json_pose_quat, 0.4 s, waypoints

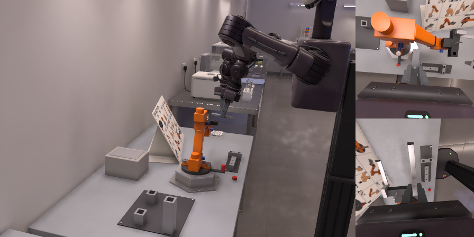R 466 -183 1075, -2 15 -99, -100 -9 0, 13. L 421 22 1112, 26 3 -96, 9 -100 -1, 17. Base. Camera 98 1473 1525, 34 -90 -29, -93 -36 4
{"right": {"position": [0.466, -0.183, 1.075], "rotation": [0.049, -0.737, 0.671, 0.056], "gripper": 0.013}, "left": {"position": [0.421, 0.022, 1.112], "rotation": [0.009, -0.990, -0.044, -0.133], "gripper": 0.017}, "base": [0.000, 0.000, 0.000]}

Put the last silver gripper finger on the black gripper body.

{"right": {"position": [0.494, -0.148, 1.072], "rotation": [0.049, -0.738, 0.671, 0.056], "gripper": 0.000}, "left": {"position": [0.421, 0.023, 1.112], "gripper": 0.000}}
